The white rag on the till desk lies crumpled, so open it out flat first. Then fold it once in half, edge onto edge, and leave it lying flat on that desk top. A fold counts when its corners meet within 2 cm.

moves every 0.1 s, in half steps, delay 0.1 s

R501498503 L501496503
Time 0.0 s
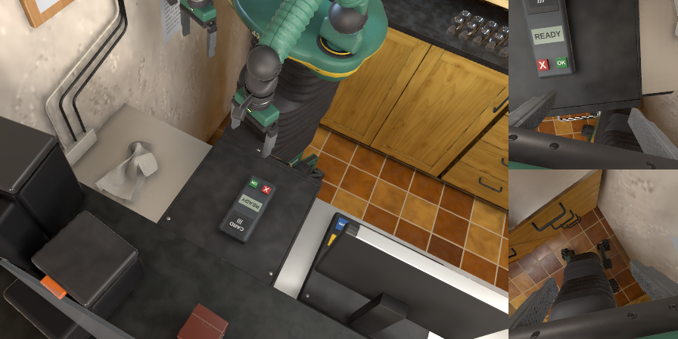C557 R483716500500600500432500573110e514597552 L525713408500600500432500573110e565607464

B505501505
B517505519
B531510536
B542514549
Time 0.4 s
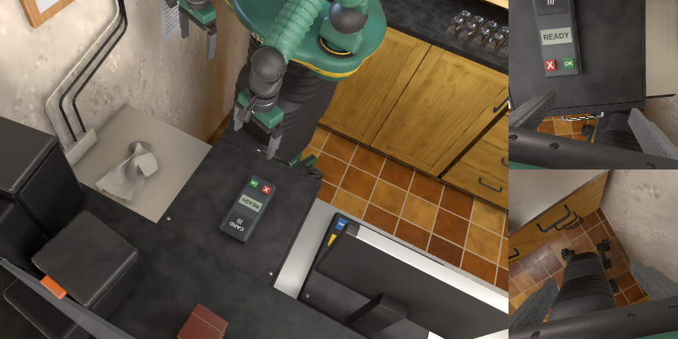C557 R482716491500600499428500569110e510597542 L529712402500600499428501569110e566607457

B547516555
B546516554
B539513545
B527508530
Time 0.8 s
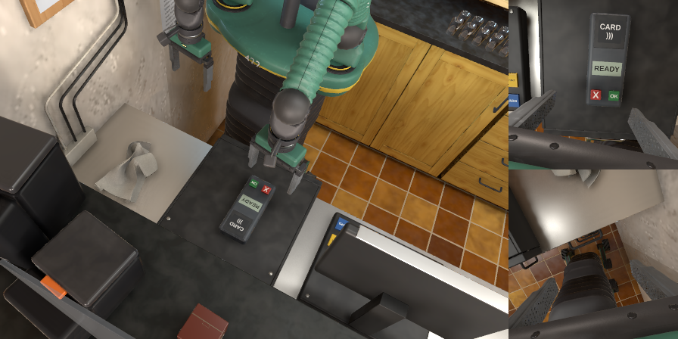C557 R482717456500600501418500557110e502597515 L542714375500600501418500557110e570607440

B511503513
hold
hold
hold
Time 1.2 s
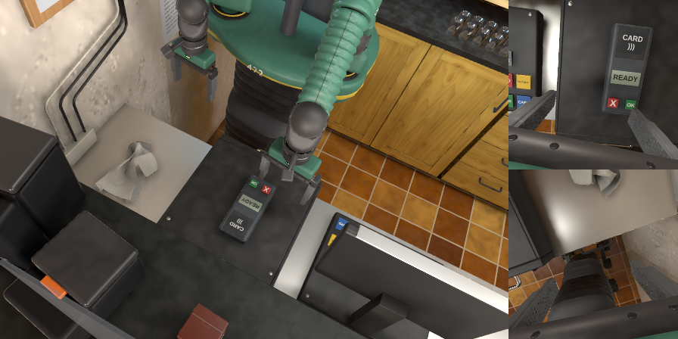C557 R484716454500600500417500555110e501597511 L546713375500600500417500555110e571606438

hold
hold
hold
hold
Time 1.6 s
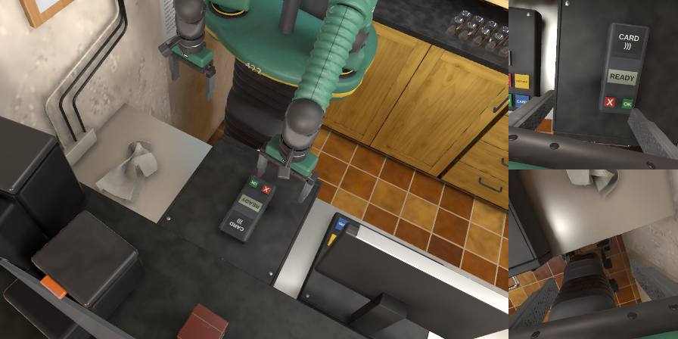C557 R483716453500600500417500555110e501597511 L545713374500600500417500555110e571607438

hold
hold
R496498502 L496498504500500500497
R487500493 L485500513500504500500
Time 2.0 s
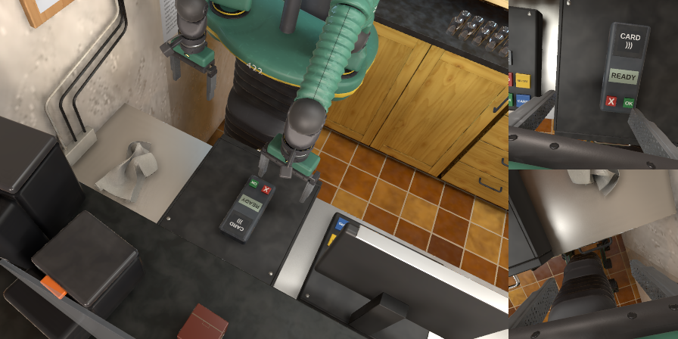C557 R483716454500600500417500555110e501597511 L545713374500600500417500555109e571607438

R477502487499500501491 L470504527499510501490
R457504476496502502500 L445508547497520506500
R439508466496502502493 L425510567496528507491
R429510459496502502500 L410514577496532507500
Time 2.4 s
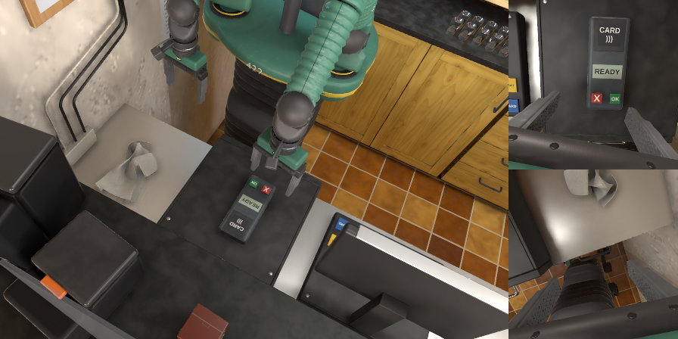C557 R473718447499600499417500556095e497599505 L533716385496600499427498568090e569605442

R423510456494502503493 L403516582499532507492
R422510455494502503500 L401516583499534507500
R422510455494502503493 L404516583498534509491
R425510455494502503500 L406516584498534509500
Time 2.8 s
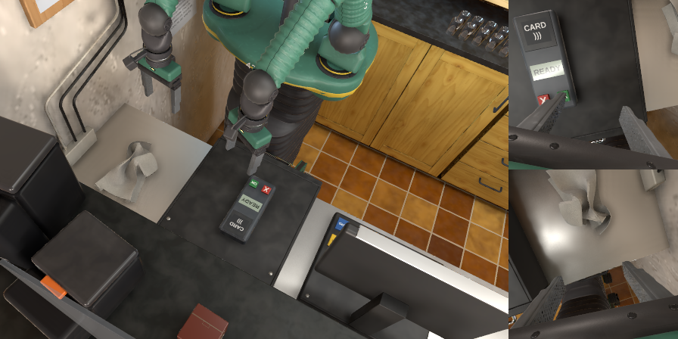C557 R459720438498600496418501557081e490604496 L514719400492600498443497582073e565605446

R426508453494502503493 L406516584499534510492
R426510453492502503500 L406518582499534510500
R426510453492502503494 L405518579498532509492
R432512456 L405524573498530509500
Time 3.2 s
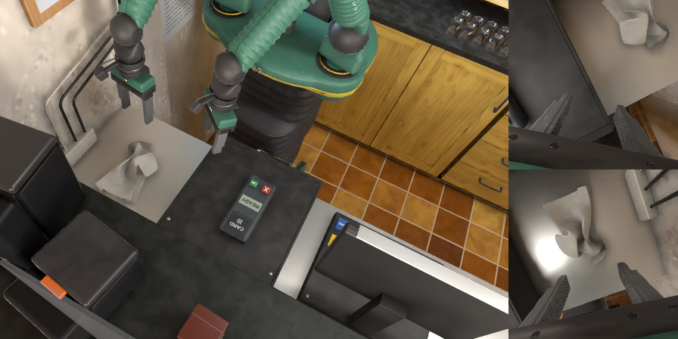C557 R443723428497600492419502558068e482612488 L494724416486599500465495594057e557607447

R440514458494500503494 L408532564496528510495
R450516459 L413542553496526510500
R457516461497502503495 L414548546495524509495
R462518462497502503500 L417552540495522509500
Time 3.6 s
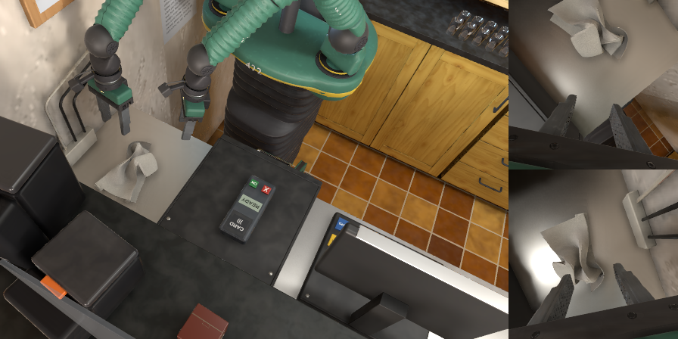C557 R431727420496599490419502559057e475620482 L475733428480598500484497599047e545615447

R462518465494502503495 L418554539496520507495
R465518467 L421552536496520507500
R469516469 L426548533495518509500e449560493
R476512475497502503500 L444536525496514507500e464548491
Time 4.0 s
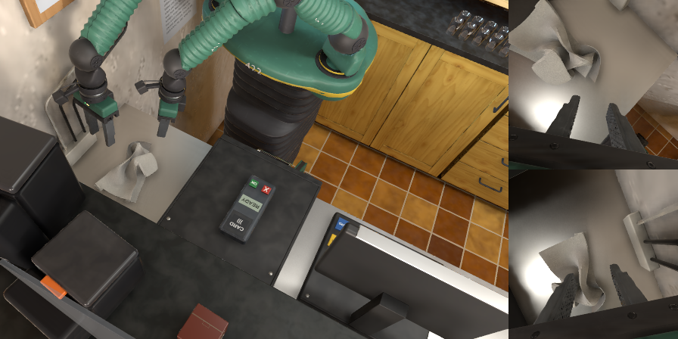C557 R423732413495599488420503559052e469629477 L457744436476597501499499600042e532627447

R485506484 L465522514497508506500e478534491
L486508506499504504500
R501496499499500501503 L499498501500502503503
hold
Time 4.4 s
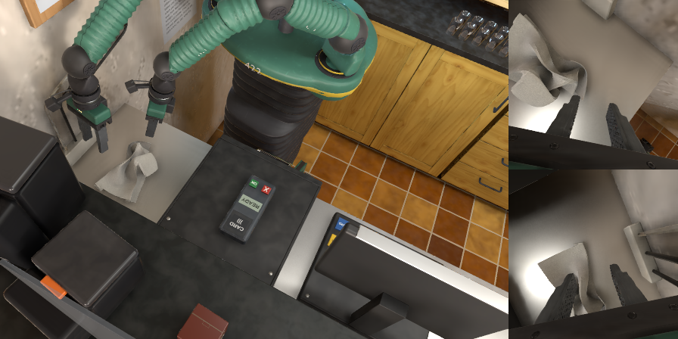C557 R420733410494599488420503560054e468632475 L452748439474597501503500600045e530631446

R504496501500500500496 L504496498500500500495
hold
hold
hold
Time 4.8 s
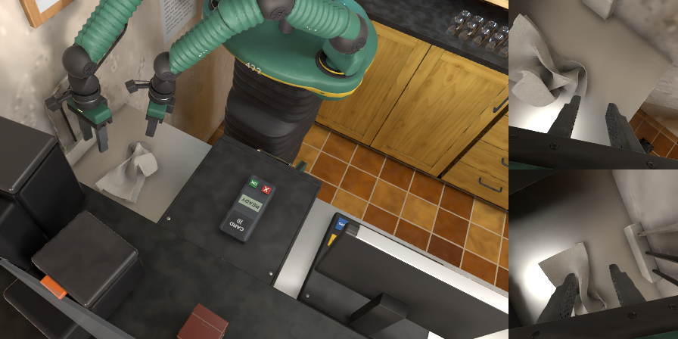C557 R420733410494599488420503560050e468632475 L452748438475597501503500600040e530631446

hold
hold
hold
R506494500 L504496501
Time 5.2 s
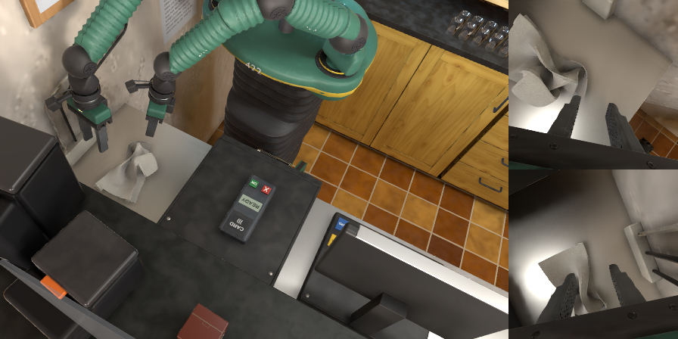C557 R420733410494599488420503560050e468632475 L452748438475597501503500600040e530631446

R506492500 L506494500
hold
L504496501
hold
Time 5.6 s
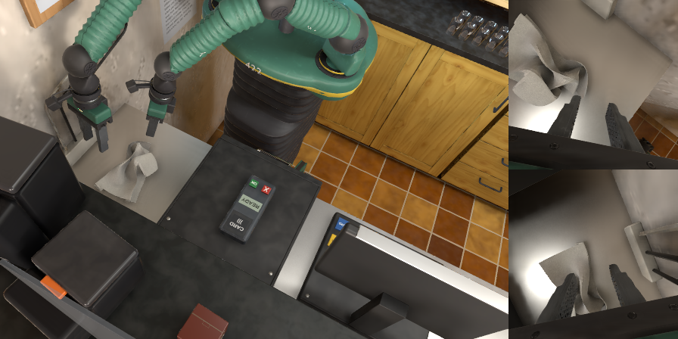C557 R421732410494599488420503560050e469632475 L453747438474597501503500600040e530631446

hold
L500506497499498501494
L498518493499496501486
L498532490500496500500
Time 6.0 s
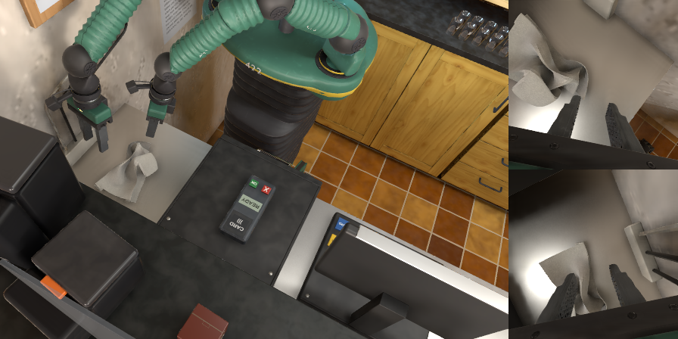C557 R421732410494599488420503560050e469632475 L452749438474597500502500600027e529632446

L495540487500496500497
L493544490500496500500
L491540495e487540485
L493534499
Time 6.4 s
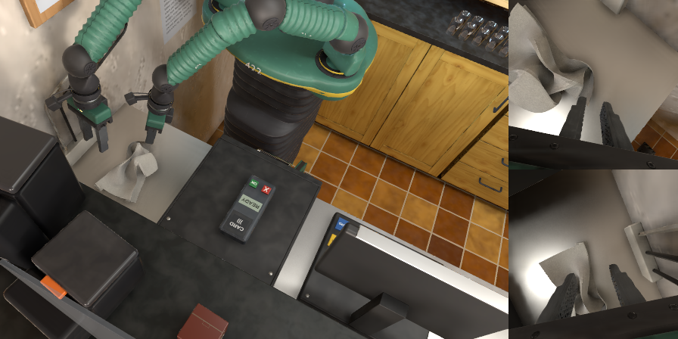C557 R421732410494599488420503560050e469632475 L450759436475597500500500600024e525640444

L496528499
L499518501
L499510501
hold
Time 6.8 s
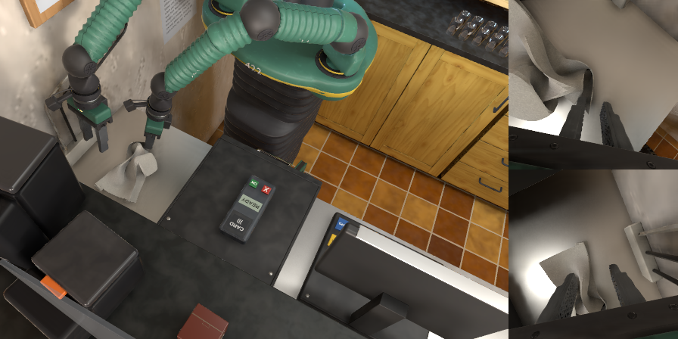C557 R421732410494599488420503560050e469632475 L449764436475597500500500600024e524644443

hold
hold
L504498501500500500476
hold
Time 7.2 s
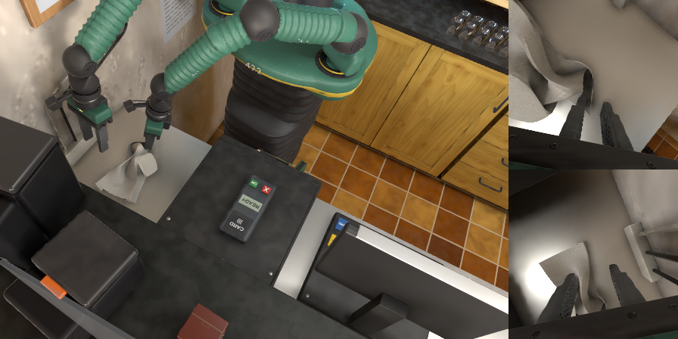C557 R421732410494599488420503560050e469632475 L449764436475597500500500600014e524644443

hold
hold
hold
hold
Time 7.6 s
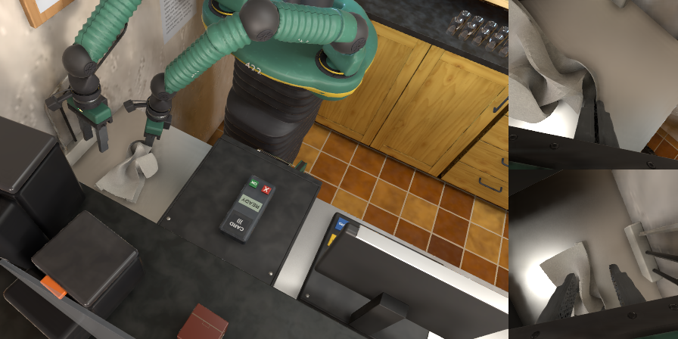C557 R421732410494599488420503560050e469632475 L449764436475597500500500600002e524644443

hold
hold
hold
L506492505
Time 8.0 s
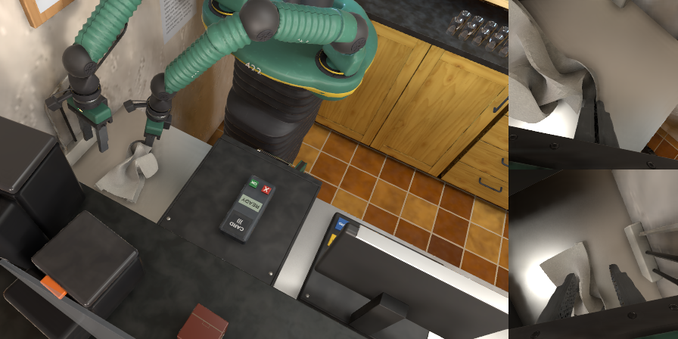C557 R421732410494599488420503560050e469632475 L449764436475597500500500600002e524644443

R504498501500500500503 L508486512e507490498
R504500504 L511476521501496501500e508482500
R506504505501500499496 L514472526501492501500e511476502
L511478521e510486495
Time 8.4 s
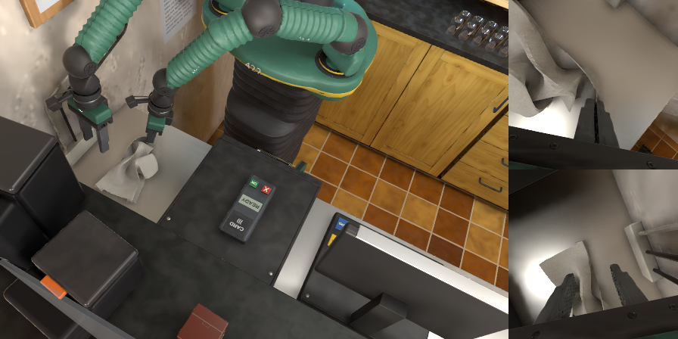C557 R421733411495599488420503560051e468632475 L451760439474597500497499600002e525640444

R504500501 Le505502486
R504500501501500501496 L504494504501496499500
R509512505504500498500 L508484518503488500500e504492501
R510520510506500497500 L511474529503482500500e506482508
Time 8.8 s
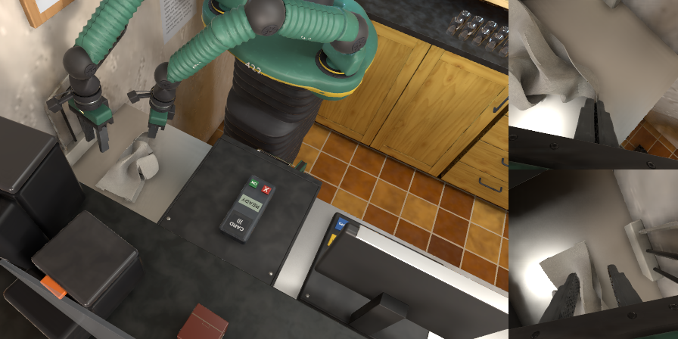C557 R422735411495599490420502560045e468633475 L451758442474597499493499600002e526638443

R507514510504500498500 L508480524503486500500e506490500
Le504504487
R506502503503500500495 L505494507501494499500
R510516507506500497500 L508484518504484498500e503492506
